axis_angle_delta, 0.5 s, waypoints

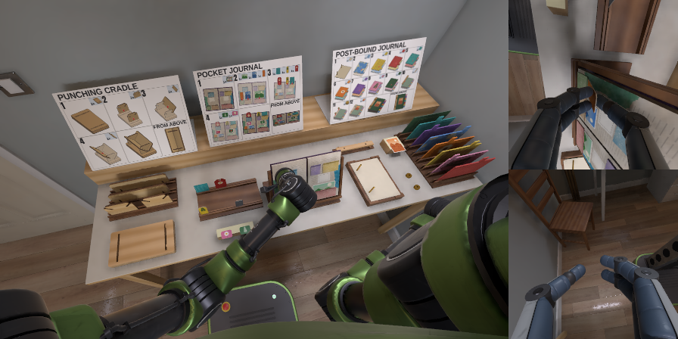R 59 -604 998, -71 -1 -71, 3 100 -4, 21, tips 0 -20 145, 12 18 147, -12 18 146. L 442 -181 955, 16 -5 -99, 99 6 16, 1, tips 0 9 146, 12 -9 146, -12 -9 146. Base. Camera 100 -15 1704, 52 -9 -85, -18 -98 0

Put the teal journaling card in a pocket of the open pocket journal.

right position: 0.0 0.0 0.0; thumb: 0.0 0.0 0.0; index: 0.0 0.0 0.0; middle: 0.0 0.0 0.0
left position: 0.0 0.0 0.0; gripper: 0.6; thumb: 0.0 0.4 -0.1; index: 0.0 -0.2 0.0; middle: 0.0 -0.2 0.0
base: 0.0 0.0 0.0
